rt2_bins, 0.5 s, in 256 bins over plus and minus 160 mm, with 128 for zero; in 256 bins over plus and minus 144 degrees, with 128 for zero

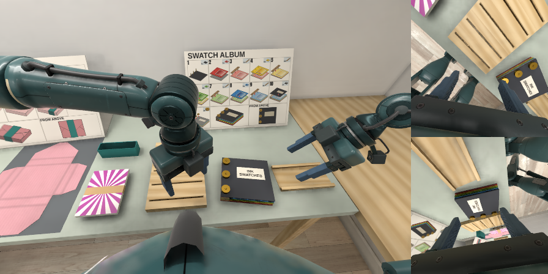R 359 -268 129, 11 57 -82, -98 18 0, 80. L 324 17 143, 1 0 -100, 55 -84 1, 80. Base. Head -5 45. Camera 110 -6 490, 70 -6 -71, -8 -100 0

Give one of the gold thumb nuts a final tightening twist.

0 128 125 131 128 128 128 69 124 145 140 128 128 128 69 128 128 128 128 128
